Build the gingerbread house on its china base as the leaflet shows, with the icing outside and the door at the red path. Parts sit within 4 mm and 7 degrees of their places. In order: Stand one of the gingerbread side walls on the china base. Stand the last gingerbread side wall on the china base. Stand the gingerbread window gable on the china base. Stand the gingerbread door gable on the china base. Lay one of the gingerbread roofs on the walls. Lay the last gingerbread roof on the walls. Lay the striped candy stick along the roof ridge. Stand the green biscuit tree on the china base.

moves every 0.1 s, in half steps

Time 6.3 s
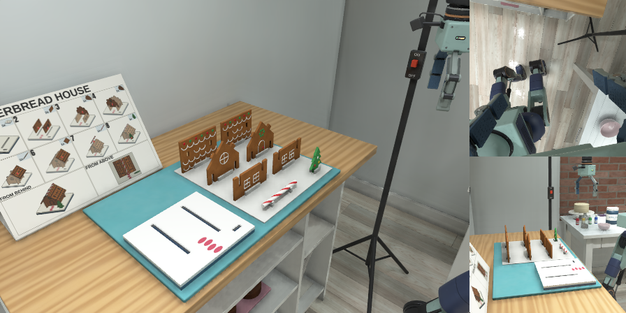C531 R619580452499600501532499595138e655484376

hold
B502502498
B507506492
B515512483
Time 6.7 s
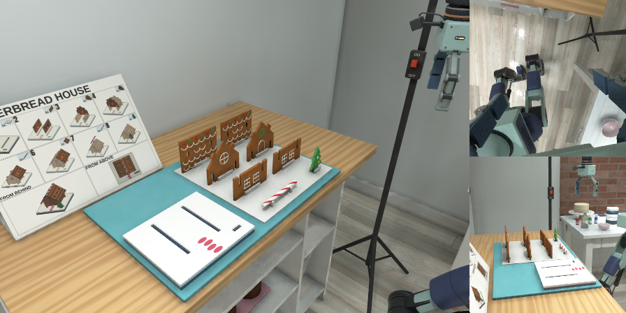C531 R618580452499600501534500594138e653484376

B523517475
B530522468
B535526463
B540530457
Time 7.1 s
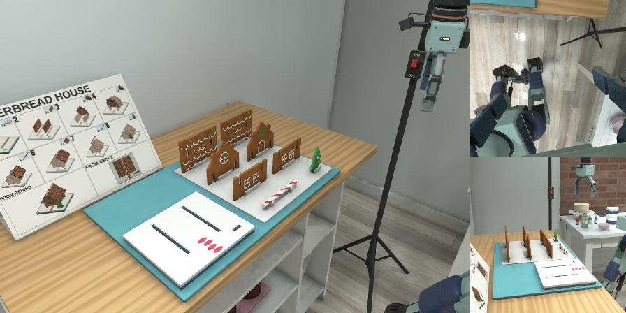C531 R610580450499600501543500590138e639484371

B543532453
B545533452
B546533451
B545533451
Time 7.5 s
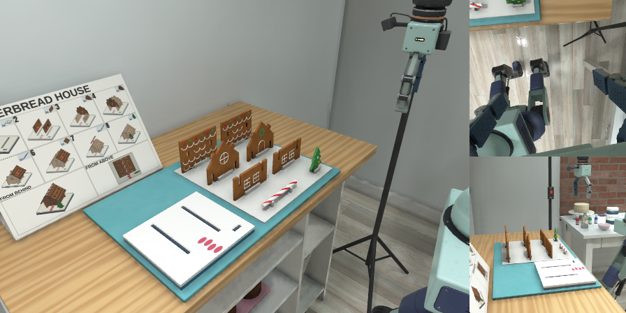C531 R598580449499600501556499583138e616484367

B543532454
B539529458
B534525463
B528521469
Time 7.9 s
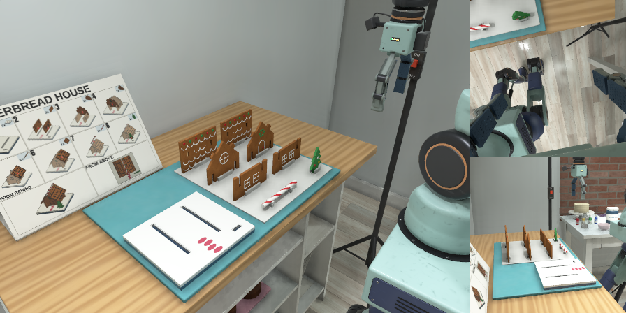C531 R588580450500600501566499575138e595484366

B522516476
B514511484
B506505493
hold
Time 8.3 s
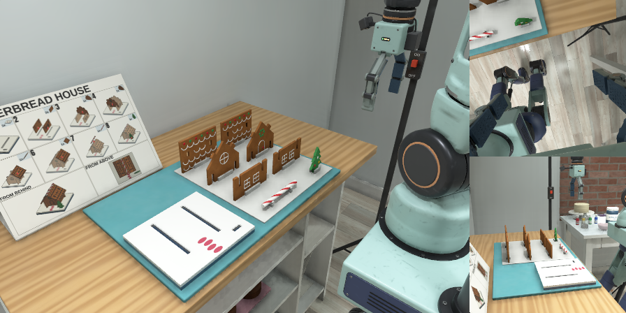C531 R585580450500600501569499573138e586484366

hold
hold
hold
R492502500500504500497
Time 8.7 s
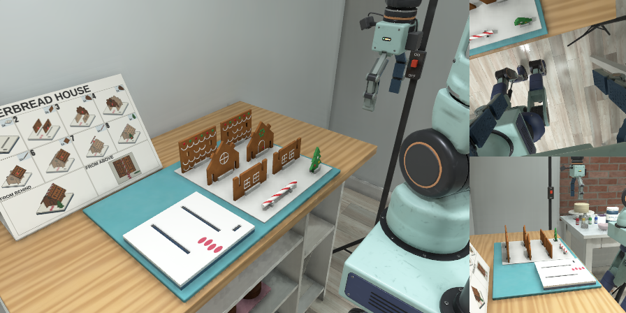C531 R585580450500600501569499572138e586484366

R484504499500510500489
R468508496500518500500
R452512495500526500490
R440512495500534500500
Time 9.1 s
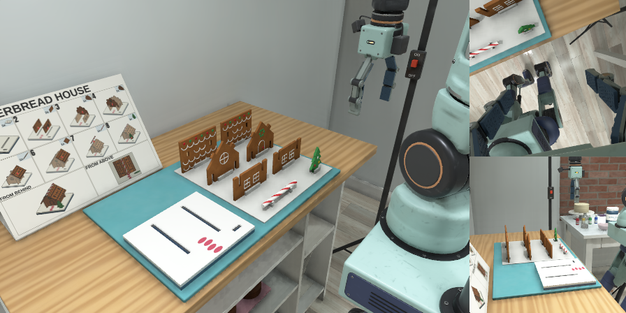C531 R578582450500600501580499561118e586483366

R434514494500536500486
R434514494500538500500
R436516494500538502485
R434516494500536502500
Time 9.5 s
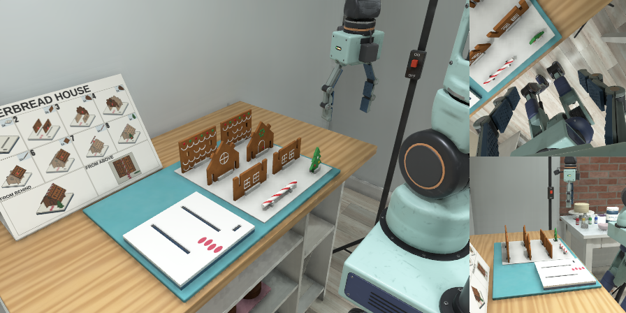C531 R563586448501600501594499535098e584483368

R434516494500536502486
R434514496500538502500
R434514494500538502486
R434514494500538500500
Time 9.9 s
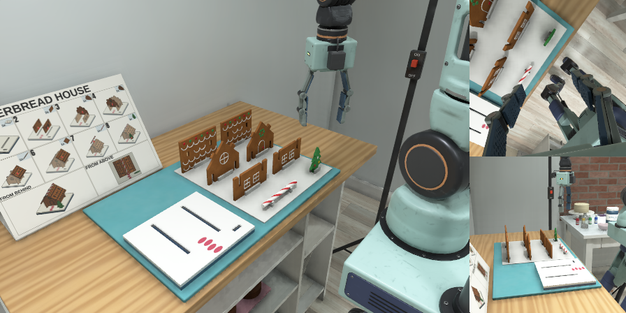C531 R549589447501600501600499508078e581483372

R434516494500538500486
R436516496500536502500
R436516496502538502486
R436516494502538502500
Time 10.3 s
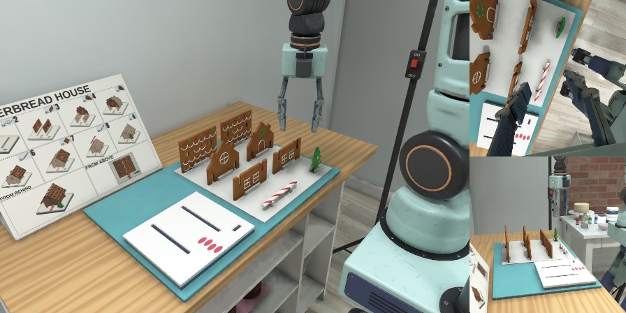C531 R536592446501600501598499479058e577484378

R434516494500538502486
R434516496500538502500
R436516496500538500486
R438516494500536500500
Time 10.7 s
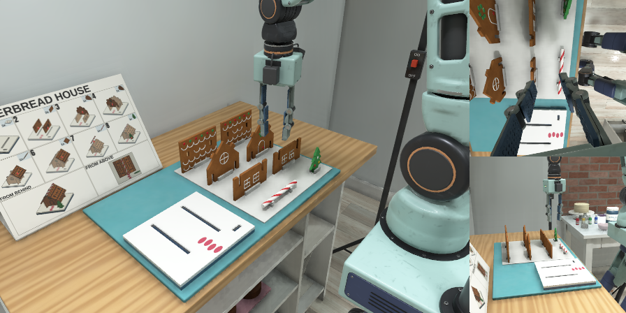C531 R522596445502600500588498452038e571485384

R440518493500536502488
R450520495502536502500
R462522498502532502500
R468530498500520502500
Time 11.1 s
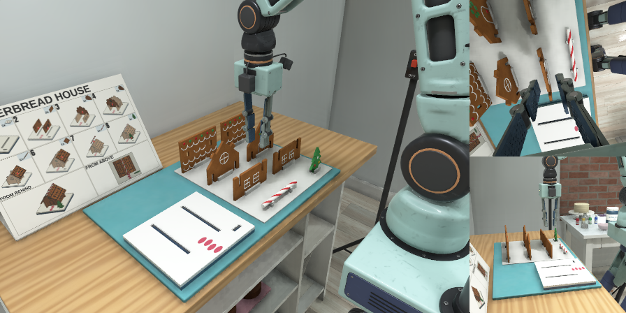C531 R512601444501600501573499432031e565487388

R472540498
R484546499
R496548498
R502542498
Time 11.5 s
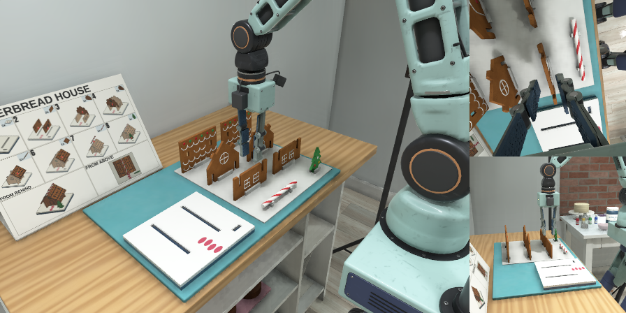C531 R509611443501600500572499431031e559490393

R500530500
R500516500
hold
hold
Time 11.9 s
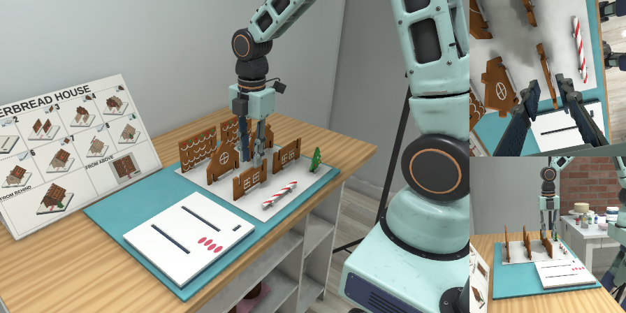C531 R509614443501600500572499431031e558491395

hold
R500508500500500500497
R500520500500500500493
R498530500
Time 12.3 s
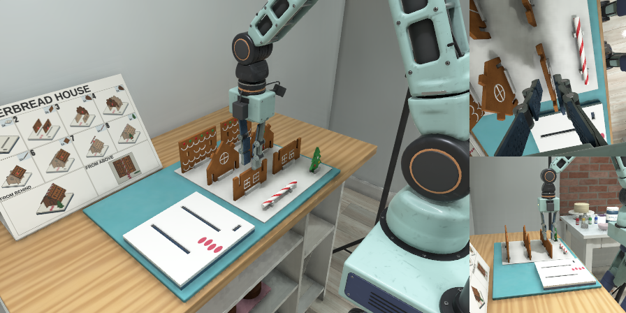C531 R509617443501600500572499431024e557491396

R498534498
R500532498
R502526498
R500516500
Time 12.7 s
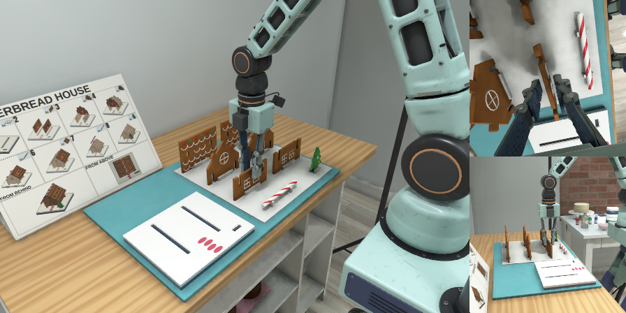C531 R509623443501600500572499431024e554493399

hold
hold
R500498500502500498476
hold
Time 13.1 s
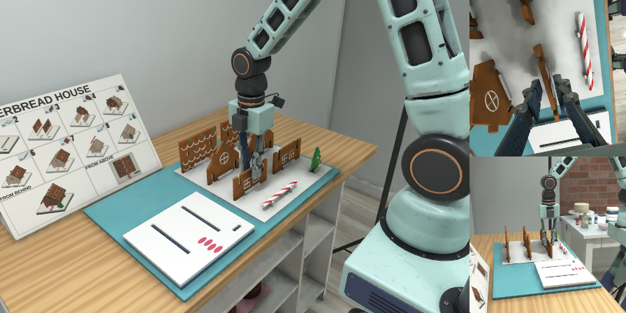C531 R509623443502600501572499431021e553494399

R500500498500502500500
hold
R500500500
hold
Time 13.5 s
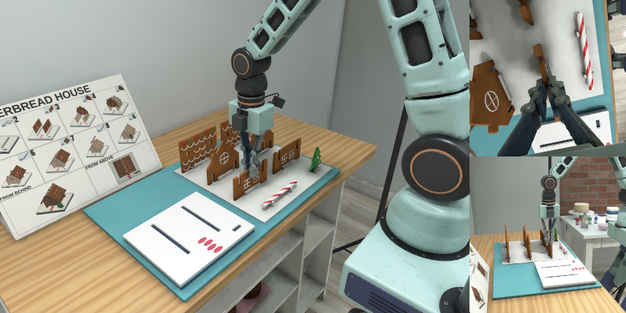C531 R509623443502600501572499430006e553494398

hold
hold
R500492500
R500482500
R500472500
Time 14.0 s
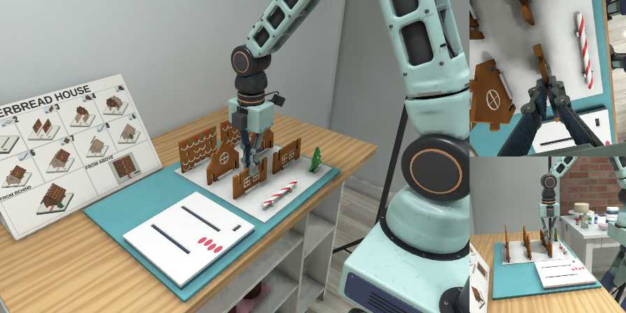C531 R509621443501600501572499431006e554493398

R498464500
R494454498500498500500
R490448493500492500500
R487462485500480500500
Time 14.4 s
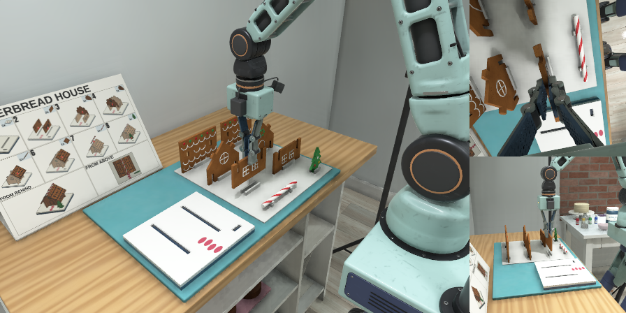C531 R508612442501600501574500432006e558490393

R481484481500470500500
R477496479500464498500
R473498474498464498500
R473500474498464500500
